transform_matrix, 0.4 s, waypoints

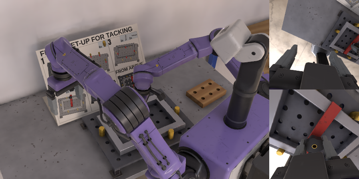R 479 -60 123, 0 0 -100, 45 -89 0, 47. L 519 275 376, 0 0 -100, 0 -100 0, 94. Base. Camera -240 762 1226, 51 -55 -66, -71 -70 3
right matrix: 0.891 0.455 -0.001 0.479 0.455 -0.891 0.002 -0.060 0.000 -0.002 -1.000 0.123; gripper: 0.047
left matrix: 1.000 0.000 0.001 0.519 0.000 -1.000 0.000 0.275 0.001 0.000 -1.000 0.376; gripper: 0.094
base: 0.000 0.000 0.000

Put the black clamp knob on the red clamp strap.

right matrix: 0.890 0.455 -0.001 0.479 0.455 -0.890 0.002 -0.060 0.000 -0.002 -1.000 0.120; gripper: 0.037
left matrix: 1.000 0.000 0.001 0.518 0.000 -1.000 0.000 0.275 0.001 0.000 -1.000 0.376
